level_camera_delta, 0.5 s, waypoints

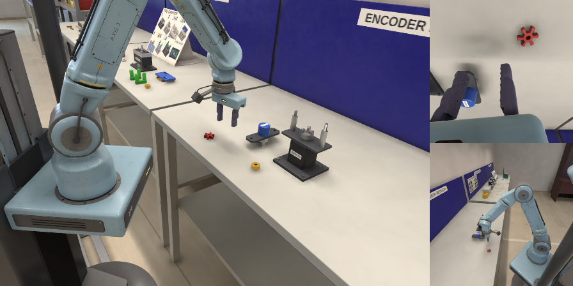R 34 405 859, 0 100 0, -74 0 67, 47. Base. Camera 497, 2 50 86, 100 -3 0

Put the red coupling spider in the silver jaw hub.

R449545545500508500500
